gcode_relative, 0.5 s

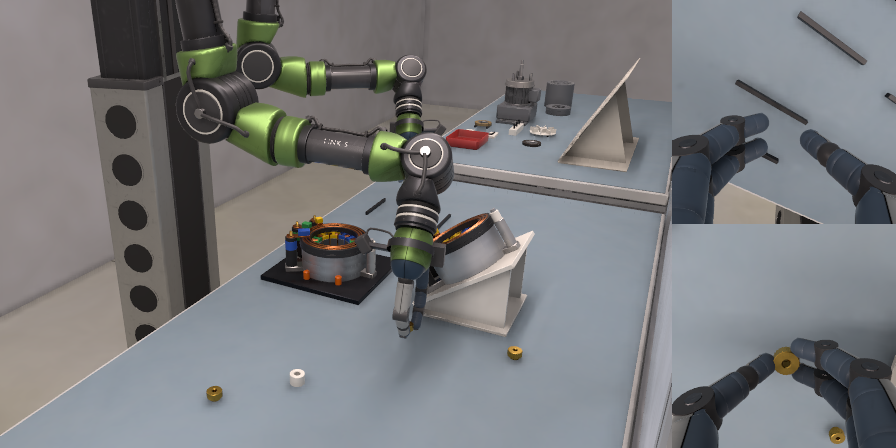R 450 -333 867, -2 -1 -100, 8 100 -2, 12, tips 0 -15 145, 12 14 147, -12 13 146. L 362 259 892, 0 0 -100, 22 -98 0, 26, tips 0 22 146, 12 -21 147, -12 -21 147. Base. Camera 548 -1153 1365, -22 90 -38, 97 24 0

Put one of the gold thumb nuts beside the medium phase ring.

T1 G91 G1 X-70.3 Y110.9 Z30.2 A0.4 B1.0 C33.3 S0.0
T2 G91 G1 X0.0 Y0.0 Z0.0 A0.0 B0.0 C0.0 S25.7
